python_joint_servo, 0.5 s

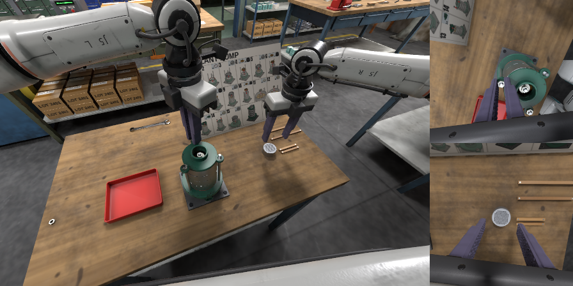R joints 93 49 -98 94 -89 84 -140, 495 -262 95, 1 0 -100, 9 -100 0, 64. L joints 97 14 -86 89 -83 95 -156, 443 11 186, 0 0 -100, -79 -62 0, 13. Torso joints 349. Base. Head -7 50. Camera 146 -10 513, 63 -8 -77, -12 -99 0
right.servo_j([1.623, 0.847, -1.707, 1.644, -1.547, 1.468, -2.437])
right.gripper.move(0.064)
left.servo_j([1.699, 0.244, -1.508, 1.560, -1.441, 1.664, -2.718])
left.gripper.move(0.013)
torso.move(0.349)
base.move(0.000, 0.000, 0.000)
head.move(-0.122, 0.880)

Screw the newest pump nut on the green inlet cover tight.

left.servo_j([1.711, 0.243, -1.521, 1.564, -1.437, 1.658, -2.346])
left.gripper.move(0.028)
